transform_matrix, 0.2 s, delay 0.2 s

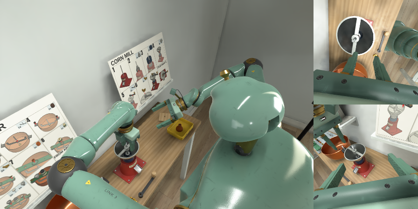R 454 -152 297, 54 70 -47, 79 -61 0, 109. L 459 41 264, 1 0 -100, -99 -11 -1, 40. Base. Camera 32 344 954, 49 -57 -66, -76 -65 0
right matrix: 0.288 0.790 0.541 0.454 0.366 -0.613 0.700 -0.152 0.885 -0.003 -0.466 0.297; gripper: 0.109
left matrix: 0.113 -0.993 0.009 0.459 -0.994 -0.113 0.002 0.041 -0.001 -0.010 -1.000 0.264; gripper: 0.040
base: 0.000 0.000 0.000

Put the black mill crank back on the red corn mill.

right matrix: 0.288 0.790 0.542 0.454 0.367 -0.614 0.699 -0.152 0.885 -0.003 -0.466 0.297
left matrix: 0.115 -0.993 0.004 0.393 -0.993 -0.115 0.002 0.074 -0.002 -0.005 -1.000 0.258
